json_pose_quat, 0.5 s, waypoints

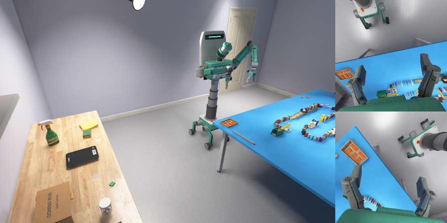R 431 -211 351, 0 1 -100, -71 71 1, 116. L 431 208 352, 0 1 -100, -1 100 1, 115. Base. Camera 1940 -1816 1103, -78 42 -46, 47 88 0
{"right": {"position": [0.431, -0.211, 0.351], "rotation": [0.001, 0.382, -0.924, -0.003], "gripper": 0.116}, "left": {"position": [0.431, 0.208, 0.352], "rotation": [0.000, -0.003, 1.000, 0.003], "gripper": 0.115}, "base": [0.000, 0.000, 0.000]}

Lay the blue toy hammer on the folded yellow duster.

{"right": {"position": [0.431, -0.210, 0.351]}, "left": {"position": [0.431, 0.209, 0.352]}, "base": [0.055, 0.136, -0.002]}
